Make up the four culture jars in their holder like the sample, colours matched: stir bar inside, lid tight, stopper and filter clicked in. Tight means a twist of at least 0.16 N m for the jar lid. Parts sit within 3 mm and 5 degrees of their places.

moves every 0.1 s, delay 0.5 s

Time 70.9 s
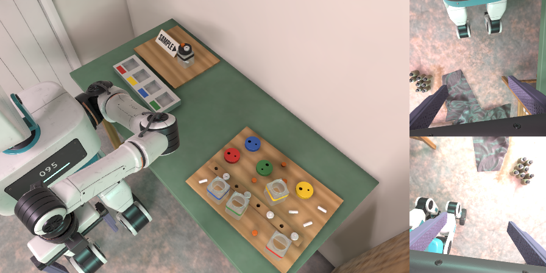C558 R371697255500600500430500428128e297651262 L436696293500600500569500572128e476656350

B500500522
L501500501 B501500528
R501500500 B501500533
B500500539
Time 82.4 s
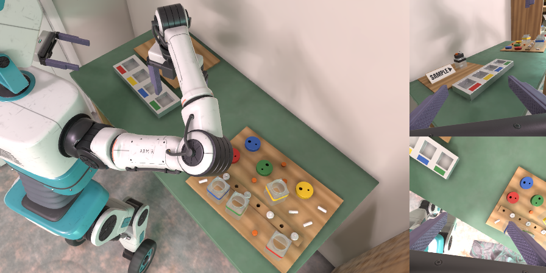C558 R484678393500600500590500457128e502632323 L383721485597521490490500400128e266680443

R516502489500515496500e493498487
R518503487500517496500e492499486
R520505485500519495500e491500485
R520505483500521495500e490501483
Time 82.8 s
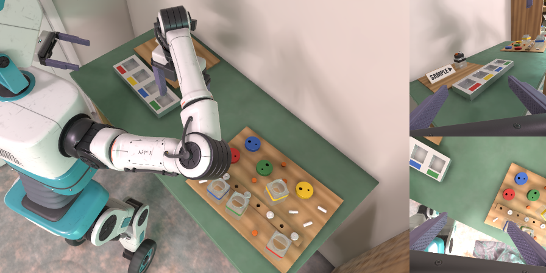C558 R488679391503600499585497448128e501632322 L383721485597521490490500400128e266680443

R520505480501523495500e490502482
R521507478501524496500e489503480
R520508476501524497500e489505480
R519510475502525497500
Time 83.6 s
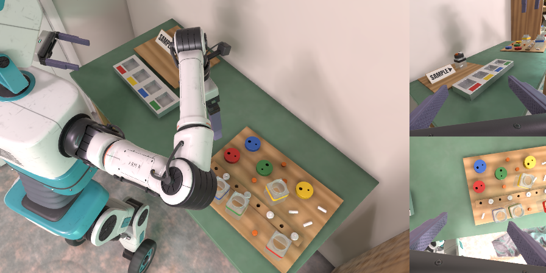C558 R505684376513599496536491407128e493634306 L383721485597521490490500400128e266680443

R508519476503523501500e491518483
R506520479503522501500e492520484
R503521482502521502500e493521487
R501522485502519503500e494521489
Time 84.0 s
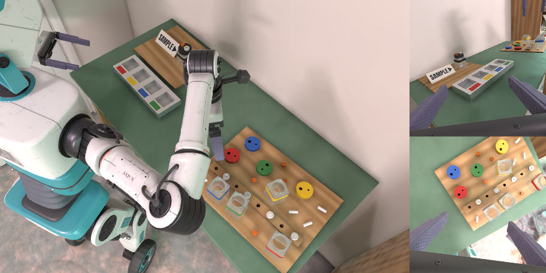C558 R512689366514599495503495400128e489638299 L383721485597521490490500400128e266680443

R500522487502517503500e494521490
R499521490502515502500e494519490
R498519492502513502500e496519493
R497517495502511503500e497517494
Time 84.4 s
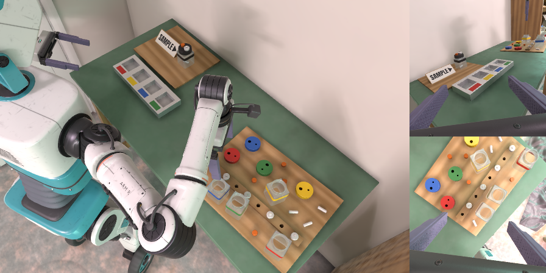C558 R515698356510599496468499405128e485646291 L383721485597521490490500400128e266680443

R497516496502509503500e497515496
R497513498501508502500e497512496
R497510499501506502500e498509498
R498507499501504501500e499507500
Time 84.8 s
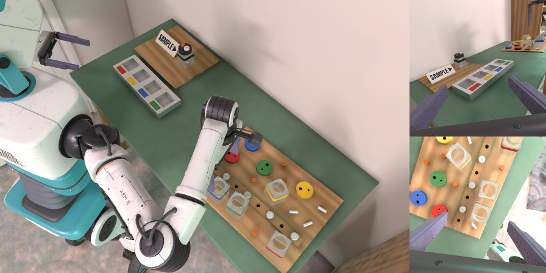C558 R515707351505600497446501416128e482655286 L383721485597521490490500400128e266680443

hold
hold
R500500500500500500500
hold
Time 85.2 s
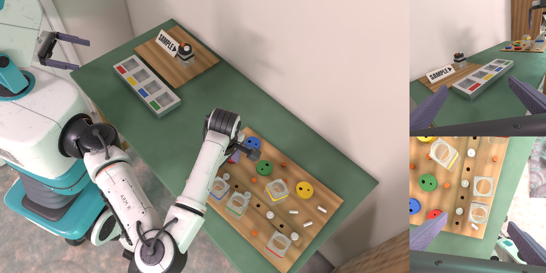C558 R513714350501600499435500424128e481661284 L383721485597521490490500400128e266680443

hold
R499507500500500500484e497494499
R499516500500500500460e495489498
R499526500500500500460e496492499
R500533501500500500460
R500536500
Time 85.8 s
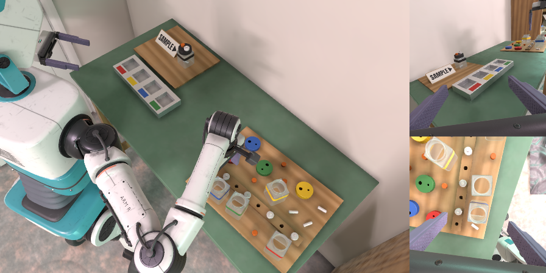C558 R513715350500600500433500426128e480663284 L383721485597521490490500400128e266680443

R501535499500500500469
R500528499
R500519501
R500509501
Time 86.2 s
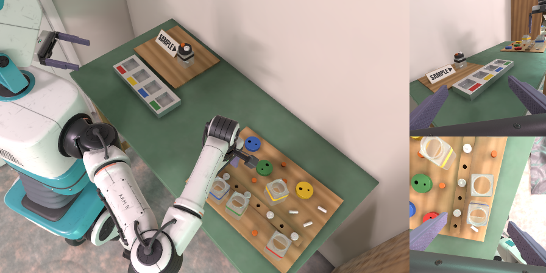C558 R513724350500600500433500426120e479660283 L383721485597521490490500400128e266680443

hold
hold
R500500500501500500495
R500500500
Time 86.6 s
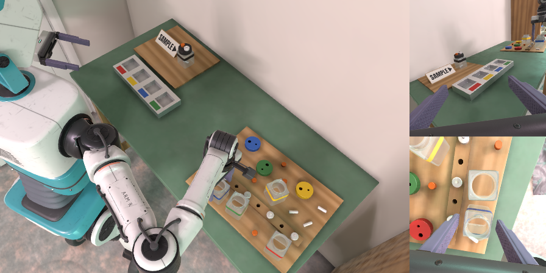C558 R513737350500600499433499426078e480659283 L383721485597521490490500400128e266680443

R500500500500500500495
hold
hold
R500500500500500500495
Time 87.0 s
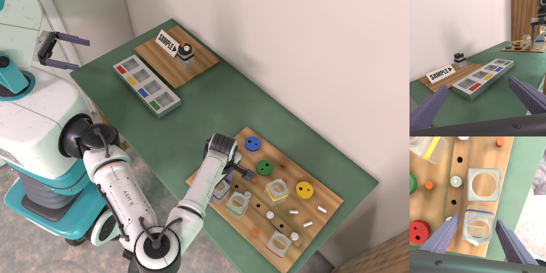C558 R513739350500600500433500426078e480659284 L383721485597521490490500400128e266680443

hold
R500500500500500500495
R500500500500500500495
hold
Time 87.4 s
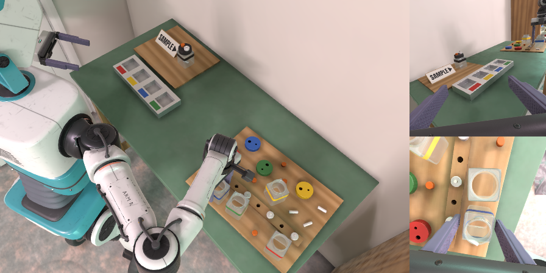C558 R513739350500600500433500426073e479660283 L383721485597521490490500400128e266680443

R500500500500500500495
hold
R500500500500500500495
hold
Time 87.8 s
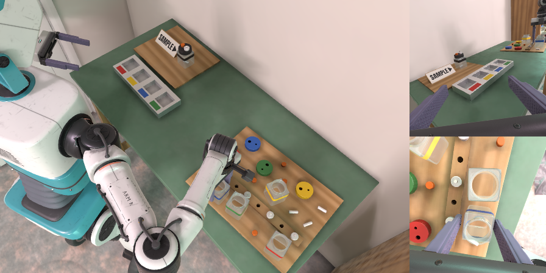C558 R513739350500600500433500426063e479659283 L383721485597521490490500400128e266680443

R500500500500500500495
hold
R500500500500500500495
hold
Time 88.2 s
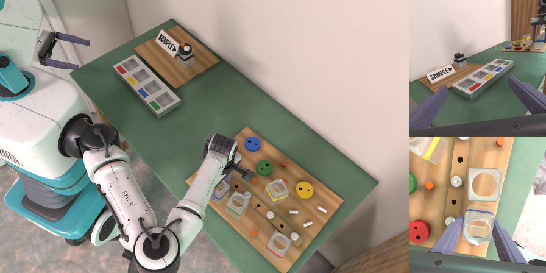C558 R513739350500600500433500426056e479659283 L383721485597521490490500400128e266680443

R500500500500500500504
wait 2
R500492500e499504499
R500483500
R499474501
R497468504
R494472510
R490481518
R484490528500501500500e522504516
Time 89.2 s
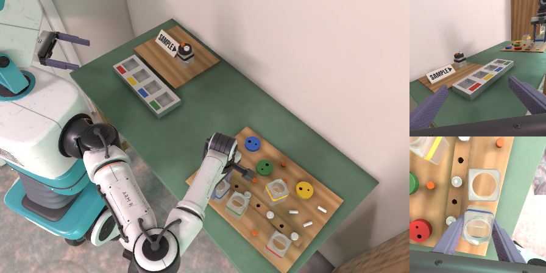C558 R513736350500600500433500426055e479660283 L383721485597521490490500400128e266680443

R479495537500502500500
R477497543
R476499546500501501500
R475500546500502501500
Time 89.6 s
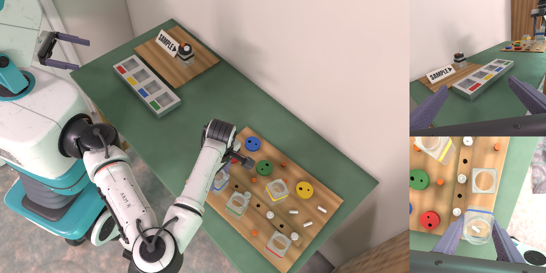C558 R511724353500600500433500426055e480660283 L383721485597521490490500400128e266680443

R474501545
R474501545501501500500
R475501545501502500500
R475500545
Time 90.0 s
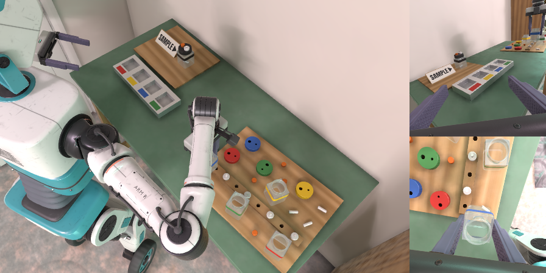C558 R502722369500600499431500427055e492661293 L383721485597521490490500400128e266680443

R475500545501502500500e517511562
R476500545e510508562
R476500545501501500500e505507560
R474501546500502500500
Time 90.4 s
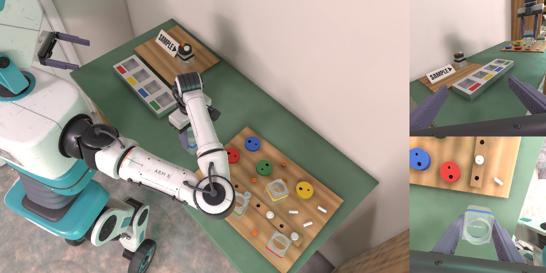C558 R490722389500600499429500429055e508666315 L383721485597521490490500400128e266680443

R473500547
R473499546501501500500
R475499545502501501500e487493548
R475500545501502501500e485488545
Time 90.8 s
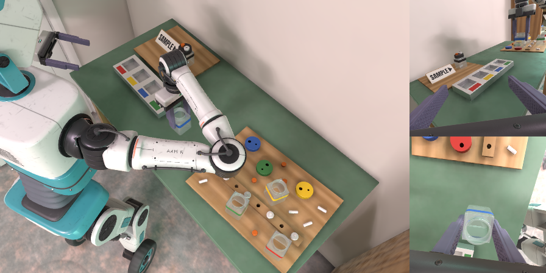C558 R479722409500600500428500431055e516671342 L383721485597521490490500400128e266680443

R475501545501502500500e481493545
R475502545
R476501544502501500500
R479502539
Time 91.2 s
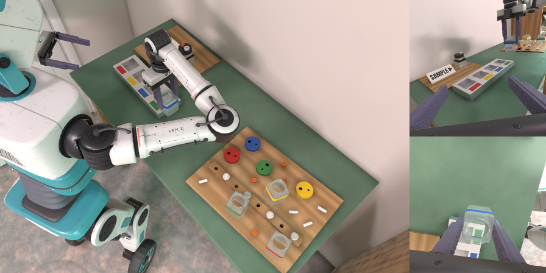C558 R466723431500600499426499433055e512672374 L383721485597521490490500400128e266680443

R484504533501501500500
R489512524
R494519515
R499520507
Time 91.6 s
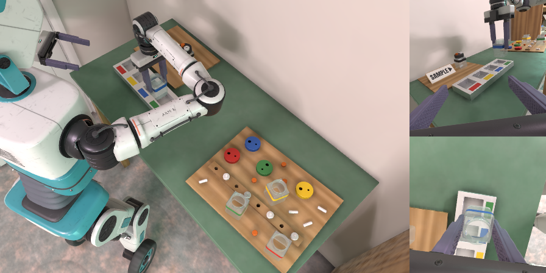C558 R456723448500600499424499435055e504670390 L383721485597521490490500400128e266680443

R501516503
R501508500
R501502500
hold
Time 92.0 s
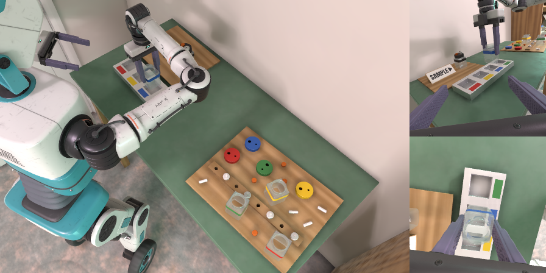C558 R450727461500600499423500436055e495671402 L383721485597521490490500400128e266680443

hold
R499501500500501500500
R498502500
hold
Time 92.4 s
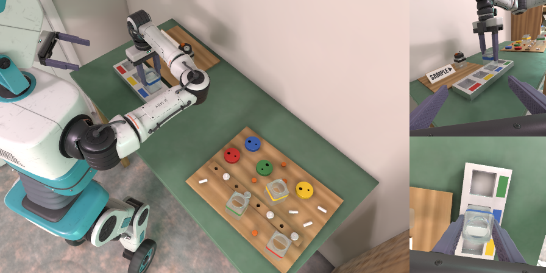C558 R450732462500600500423500436055e494674402 L383721485597521490490500400128e266680443

hold
hold
R500501500
R500503501
R501505501
